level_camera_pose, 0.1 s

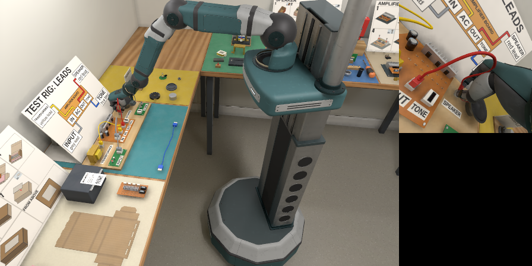R -408 862 1073, -12 98 15, -98 -14 16, 3, tips 16 33 124, 16 57 125, 7 45 63. Base. Camera 1711, -1 69 72, 100 2 0
R398715518488598515402486516003t500500500i500500500m500500500 B500500500

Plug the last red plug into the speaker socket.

R398716519491599514402489516000t501511497i502489496
